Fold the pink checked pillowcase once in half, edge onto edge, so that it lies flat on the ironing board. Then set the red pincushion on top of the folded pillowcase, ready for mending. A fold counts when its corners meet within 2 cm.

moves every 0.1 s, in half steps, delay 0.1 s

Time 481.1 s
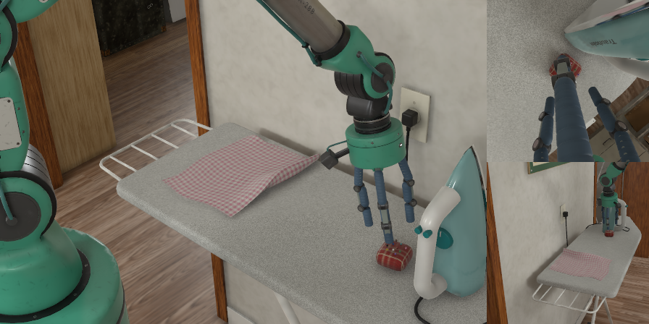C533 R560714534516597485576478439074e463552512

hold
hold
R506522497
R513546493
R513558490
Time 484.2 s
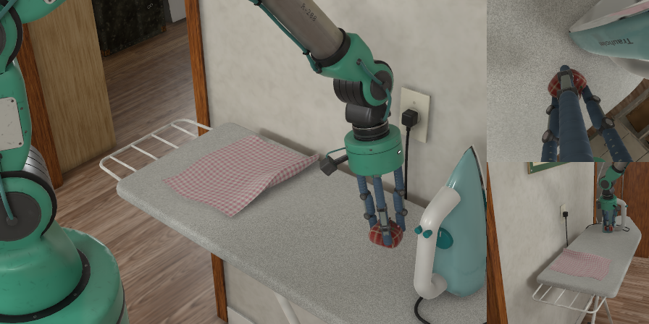C533 R559718535516597485576478439041e465554513

R485494519
R465488539
R444480560
R431480575
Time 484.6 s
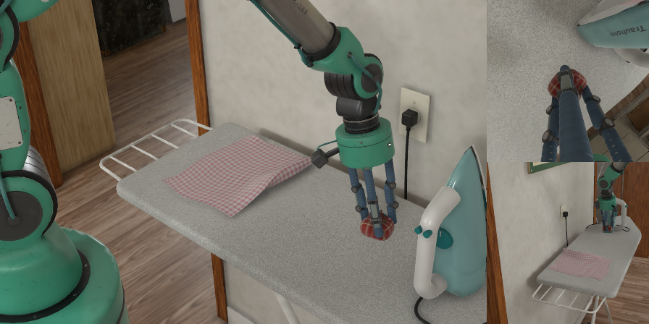C533 R554717541516597485576477439041e463553514

R422480586
R418486590
R415492593
R414498595
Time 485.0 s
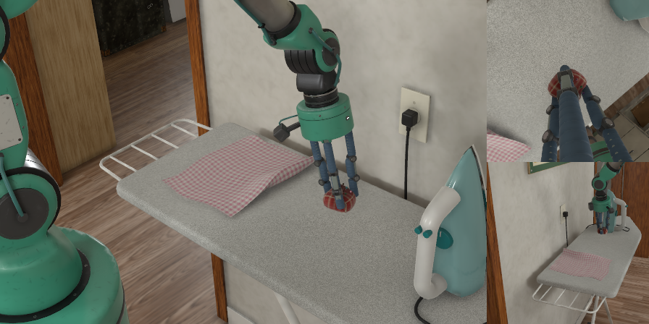C533 R535713562517597484576477439041e450549522

R415500593
R414500592
R414500595
R415502593
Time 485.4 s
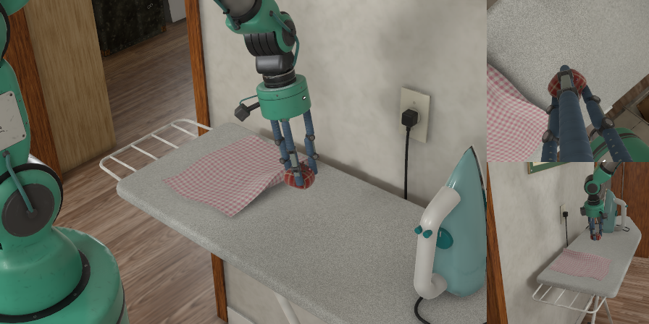C533 R516713582517597484576476439041e443549529

R417504592
R417506592
R422516589
R429530579
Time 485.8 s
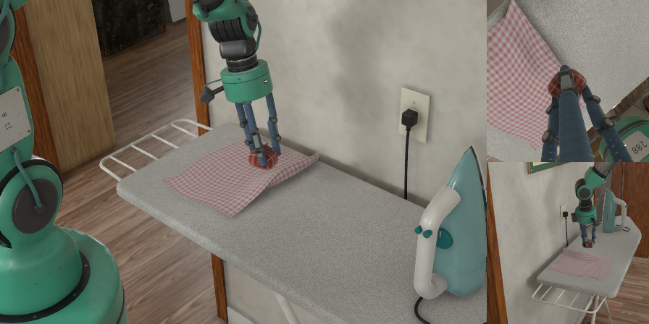C533 R501713600517597484576476439041e438550536

R443540565
R457544550
R472544532
R483540517
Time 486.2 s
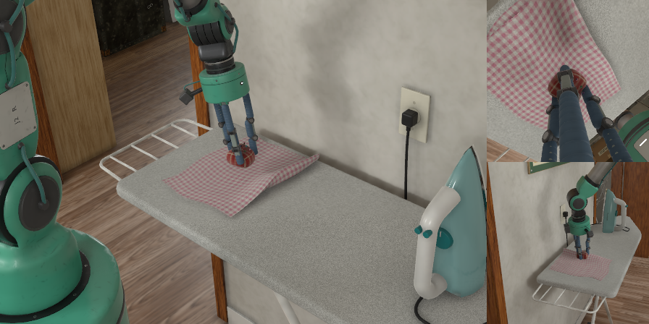C533 R489722612517597484576477439041e436555547

R493532507
R497524503
R500512500
hold
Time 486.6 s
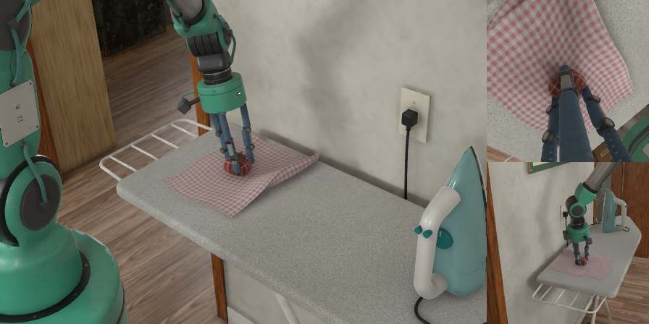C533 R488729614516597484576478439041e438559552

Re494512492
hold
hold
R500500500500500500532
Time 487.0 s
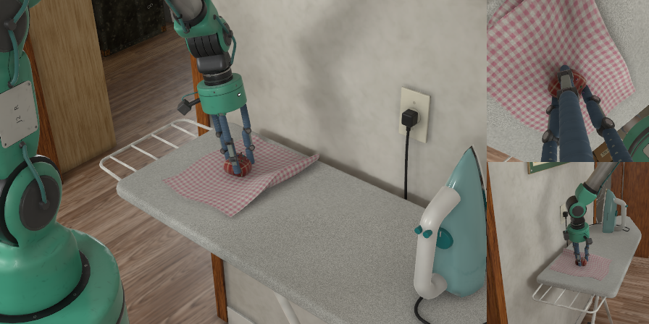C533 R488729614516597485576478439041e437560551

hold
hold
hold
hold
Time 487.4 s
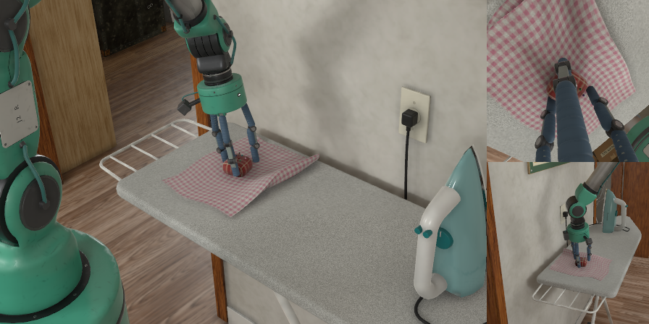C533 R488729614516597485576478439073e437560551

hold
R500498500
R497482503
R494464506500500500506
R492446509
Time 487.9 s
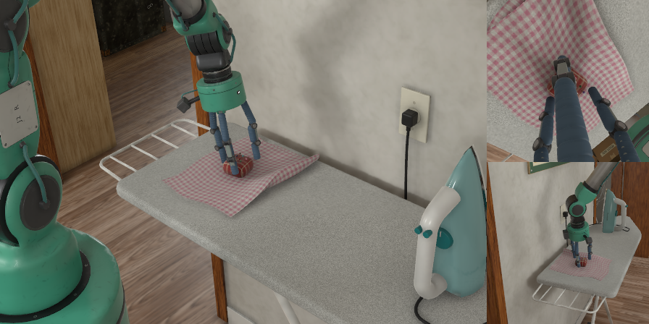C533 R487726614516597485576478439073e437559550

R490434510500500500510
R487424513
R485418513499500501508
R486418514
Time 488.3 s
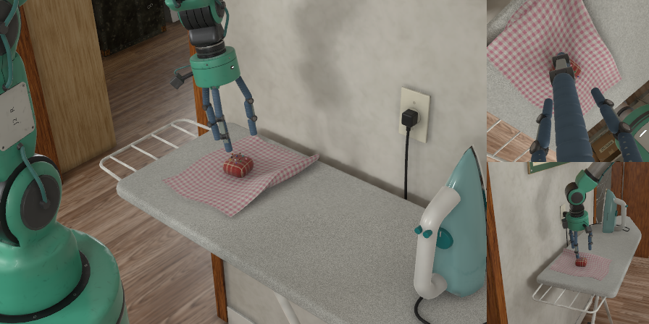C533 R485711617517597485576478439086e432553545

R487420513499500501503
R489432512
R493448507
R497472503
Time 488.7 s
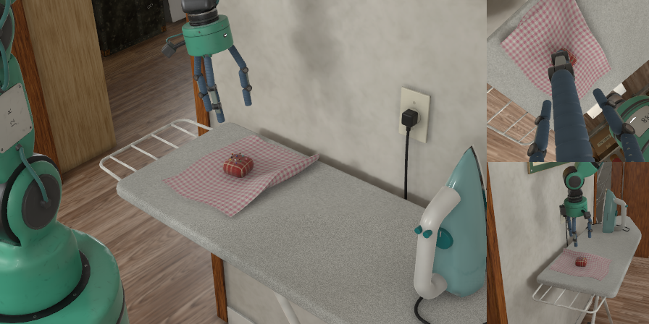C533 R482694619516598485576478439090e428545538

R499490501
hold
hold
R500500500
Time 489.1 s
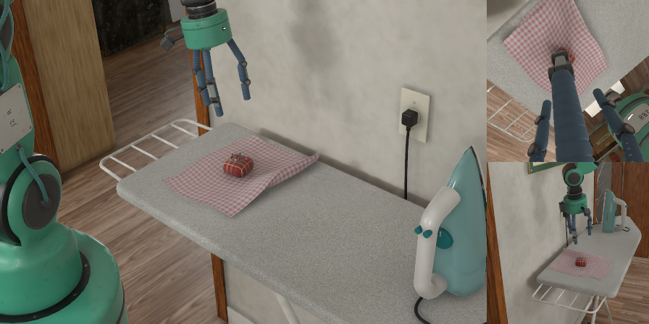C533 R482693619516597484576478439090e427545537

hold
hold
hold
hold
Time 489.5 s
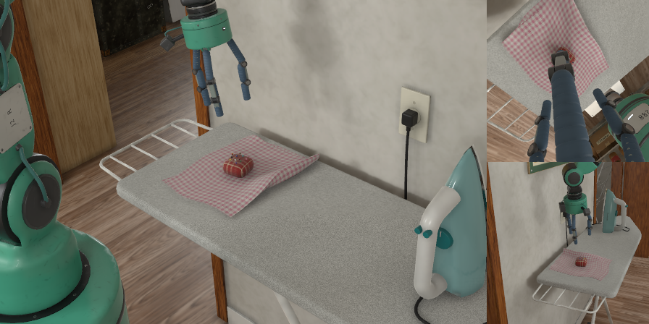C533 R482693619516597484576478439090e427545538

hold
hold
hold
hold
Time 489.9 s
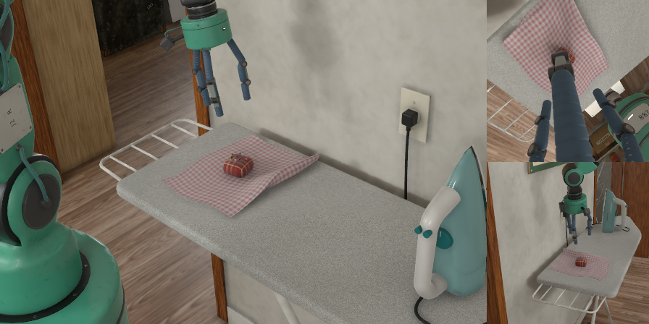C533 R482693619516597484576478439090e427545538

done
